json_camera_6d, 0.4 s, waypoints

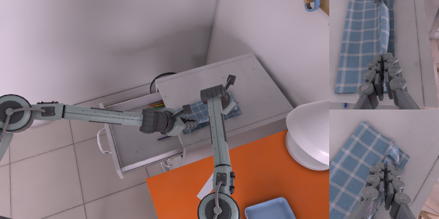R 240 -8 953, 40 15 91, 68 62 -40, 2. L 103 49 919, 62 7 79, 51 73 -46, 2. Camera 962, -1 -53 -85
{"right": {"position": [0.240, -0.008, 0.953], "rotation": [0.620, -0.771, -0.146, 0.678, 0.619, -0.397], "gripper": 0.002}, "left": {"position": [0.103, 0.049, 0.919], "rotation": [0.601, -0.685, -0.412, 0.510, 0.726, -0.462], "gripper": 0.002}}

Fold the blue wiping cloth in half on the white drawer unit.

{"right": {"position": [0.230, -0.042, 0.949], "rotation": [0.618, -0.772, -0.149, 0.677, 0.619, -0.398], "gripper": 0.000}, "left": {"position": [0.092, 0.014, 0.915], "rotation": [0.601, -0.685, -0.412, 0.509, 0.725, -0.463], "gripper": 0.000}}
